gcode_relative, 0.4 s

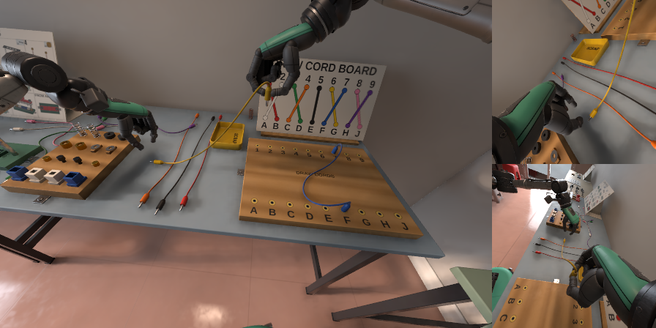R 554 -137 1025, -27 15 -95, 51 86 0, 2, tips 17 33 106, 18 56 109, 6 45 63, -10 43 55, -22 42 51. L 632 168 876, 1 0 -100, -76 65 -1, 12, tips 15 -28 124, 15 -66 125, 7 -43 74, -10 -40 66, -22 -40 59. Base. Camera 216 -18 1162, 70 -18 -69, -19 -98 6

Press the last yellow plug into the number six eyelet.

T1 G91 G1 X0.0 Y0.0 Z0.0 A0.0 B0.0 C0.0 S0.0
T2 G91 G1 X-3.7 Y-3.2 Z-18.1 A-0.1 B0.0 C9.6 S12.1
